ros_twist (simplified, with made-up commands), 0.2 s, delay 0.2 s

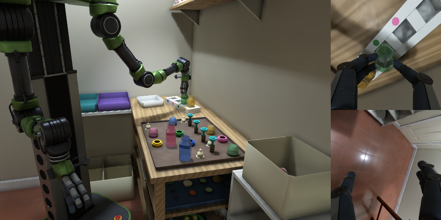R 471 -319 856, 66 -17 -73, 71 -18 68, 126, tips 0 -75 146, 12 74 147, -12 74 147. L 229 832 927, -1 -1 -100, -17 99 -1, 29, tips 0 22 145, 12 -24 146, -12 -24 146. Base. Camera 994 -642 1350, -51 80 -32, 84 54 0

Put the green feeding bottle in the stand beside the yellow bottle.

right_twist: {linear: {x: 0.000, y: 0.000, z: 0.000}, angular: {x: 0.00, y: 0.00, z: 0.00}}
right_gripper: {position: 0.126}
right_thumb: {thumb_x: 0.000, thumb_y: 0.000, thumb_z: 0.000}
right_index: {index_x: 0.000, index_y: 0.000, index_z: 0.000}
right_middle: {middle_x: 0.000, middle_y: 0.000, middle_z: 0.000}
left_twist: {linear: {x: -0.003, y: 0.000, z: -0.011}, angular: {x: 0.00, y: 0.00, z: 0.00}}
left_gripper: {position: 0.014}
left_thumb: {thumb_x: 0.000, thumb_y: 0.000, thumb_z: 0.000}
left_index: {index_x: 0.000, index_y: 0.000, index_z: 0.000}
left_middle: {middle_x: 0.000, middle_y: 0.000, middle_z: 0.000}
cmd_vel: {linear: {x: 0.000, y: 0.000}, angular: {z: 0.00}}
